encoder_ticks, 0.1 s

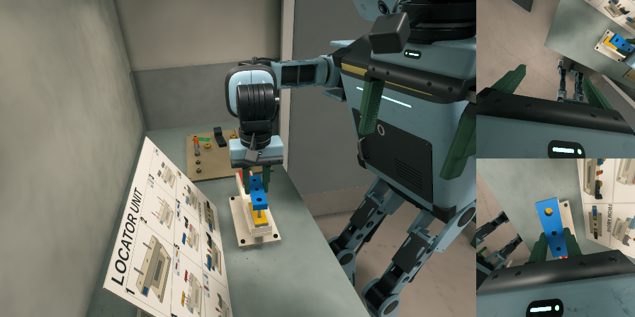R joints 118 5 -85 77 -88 97 -2, 514 24 1016, 0 -2 -100, 96 -28 1, 32. L joints 149 51 -89 97 118 -115 52, 432 292 1239, 0 0 -100, 0 -100 0, 110. Torso joints 433. Base. Camera 721 501 1407, -28 -81 -51, -93 36 -5
3385,2109,1077,2923,1047,3148,2023,32,3746,2626,1040,3147,3389,737,2645,110,433,0,0,2048

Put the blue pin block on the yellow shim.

3378,2087,1074,2902,1039,3136,1980,0,3746,2626,1040,3148,3389,737,2646,110,433,0,0,2048
